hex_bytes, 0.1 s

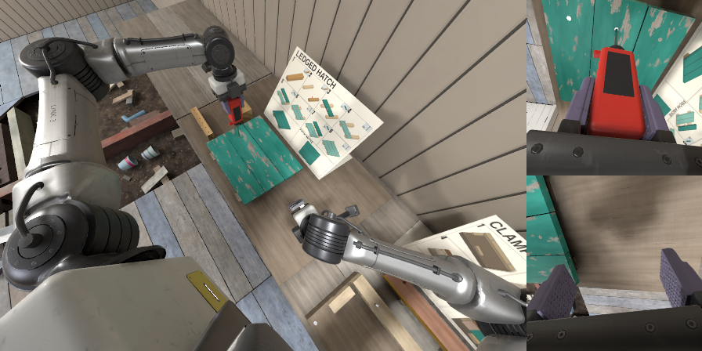R 121 516 73, 2 95 32, 55 25 -80, 94. L -102 460 447, 7 99 -13, 83 1 56, 42. Base. Head 41 68. Camera 708, 0 93 38, 100 0 0

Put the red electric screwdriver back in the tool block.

80080080080080080000B7F87FD7AD800800800AB9800800800800800
